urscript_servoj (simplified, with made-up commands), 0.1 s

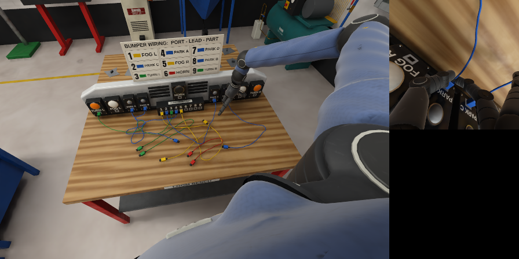R joints 85 67 -117 86 -48 -8 0, 741 -681 930, 21 -8 -97, -30 94 -14, 55, tips 0 -8 175, 15 126 155, -15 12 179. Torso joints 942. Base. Head -30 53. Camera 118 -49 1750, 52 -30 -80, -51 -86 0
servoj([1.4824, 1.1781, -2.0433, 1.5000, -0.8368, -0.1472, -0.0049])
rq_move(163)
set_thumb([0.000, -0.008, 0.175])
set_index([0.015, 0.126, 0.155])
set_middle([-0.015, 0.012, 0.179])
set_torso([0.942])
set_base([0.000, 0.000, 0.0000])
set_head([-0.5320, 0.9177])

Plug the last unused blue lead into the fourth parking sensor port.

servoj([1.4822, 1.1724, -2.0418, 1.4925, -0.8324, -0.1486, -0.0066])
rq_move(145)
set_thumb([0.000, -0.023, 0.180])
set_middle([-0.015, 0.006, 0.176])
set_base([0.000, 0.000, 0.0002])
